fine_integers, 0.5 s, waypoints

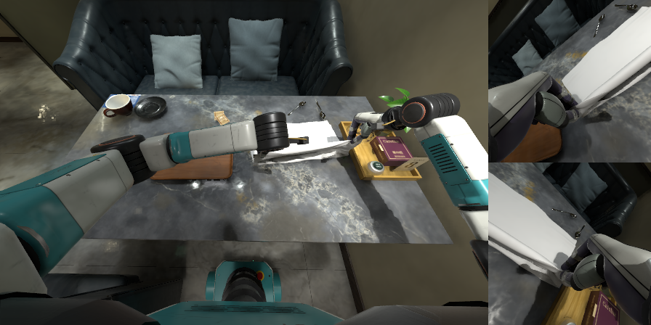R 508 -387 108, -8 -1 -100, 99 15 -8, 0, tips 16 39 123, 24 52 120, 8 50 124, -8 29 64, -17 31 57. L 441 -54 107, -7 -1 -100, -99 -14 7, 0, tips 16 -38 123, 23 -52 120, 8 -51 125, -8 -28 64, -17 -31 57. Camera 115 1 563, 53 1 -85, 2 -100 0
50768,-38681,10816,-20193,-23382,888,0,1645,3877,12312,2382,5168,12027,832,5038,12447,-766,2894,6436,-1696,3056,5654,44078,-5368,10687,23305,-20208,-674,0,1572,-3772,12326,2337,-5178,12029,841,-5060,12465,-758,-2842,6428,-1701,-3051,5684

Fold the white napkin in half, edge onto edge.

47566,-39327,10563,-20086,-23152,1367,0,1668,5646,11566,2241,4607,11801,574,4053,11946,-788,2921,6323,-1644,3079,5745,40978,-5835,10092,23133,-20039,-1038,56,1681,-5574,11609,2226,-4689,11846,548,-3980,11936,-781,-2852,6316,-1613,-3058,5789
